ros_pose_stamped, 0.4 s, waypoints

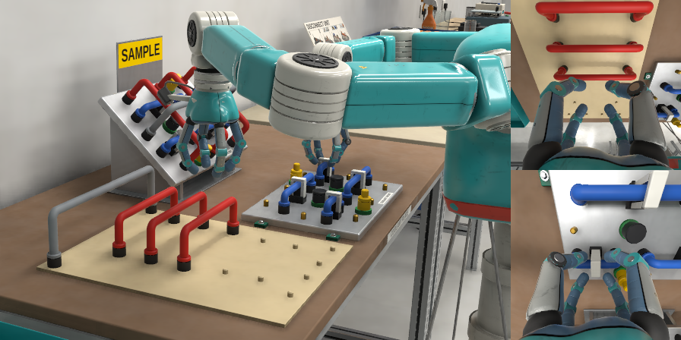R 421 -100 61, 0 0 -100, 70 71 0, 36, tips 0 -25 123, 25 0 123, 0 25 123, -24 0 123. L 469 347 146, 0 0 -100, 71 -70 0, 41, tips 0 27 123, 28 0 123, 0 -28 123, -28 0 123. Base. Camera -67 1396 477, 38 -88 -27, -91 -41 3
right_pose: {position: {x: 0.4205, y: -0.1003, z: 0.0615}, orientation: {x: 0.378, y: 0.926, z: 0.000, w: 0.002}}
right_gripper: {position: 0.0360}
right_thumb: {thumb_x: 0.0000, thumb_y: -0.0248, thumb_z: 0.1233}
right_index: {index_x: 0.0249, index_y: 0.0000, index_z: 0.1234}
right_middle: {middle_x: 0.0000, middle_y: 0.0246, middle_z: 0.1228}
right_ring: {ring_x: -0.0244, ring_y: 0.0000, ring_z: 0.1227}
left_pose: {position: {x: 0.4686, y: 0.3475, z: 0.1464}, orientation: {x: -0.923, y: -0.384, z: 0.000, w: 0.001}}
left_gripper: {position: 0.0414}
left_thumb: {thumb_x: 0.0000, thumb_y: 0.0271, thumb_z: 0.1231}
left_index: {index_x: 0.0276, index_y: 0.0000, index_z: 0.1232}
left_middle: {middle_x: 0.0000, middle_y: -0.0276, middle_z: 0.1232}
left_ring: {ring_x: -0.0278, ring_y: 0.0000, ring_z: 0.1229}
base: {forward: 0.0000, left: 0.0000, turn_left: 0.000}

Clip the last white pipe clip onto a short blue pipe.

right_pose: {position: {x: 0.4198, y: -0.1053, z: 0.0897}, orientation: {x: 0.378, y: 0.926, z: 0.000, w: 0.002}}
right_gripper: {position: 0.0369}
right_thumb: {thumb_x: 0.0000, thumb_y: -0.0257, thumb_z: 0.1234}
right_index: {index_x: 0.0257, index_y: 0.0000, index_z: 0.1235}
right_middle: {middle_x: 0.0000, middle_y: 0.0251, middle_z: 0.1228}
right_ring: {ring_x: -0.0254, ring_y: 0.0000, ring_z: 0.1237}
left_pose: {position: {x: 0.4685, y: 0.3475, z: 0.1465}, orientation: {x: -0.923, y: -0.384, z: 0.000, w: 0.001}}
left_gripper: {position: 0.0415}
left_thumb: {thumb_x: 0.0000, thumb_y: 0.0272, thumb_z: 0.1230}
left_index: {index_x: 0.0277, index_y: 0.0000, index_z: 0.1231}
left_middle: {middle_x: 0.0000, middle_y: -0.0278, middle_z: 0.1231}
left_ring: {ring_x: -0.0279, ring_y: 0.0000, ring_z: 0.1229}
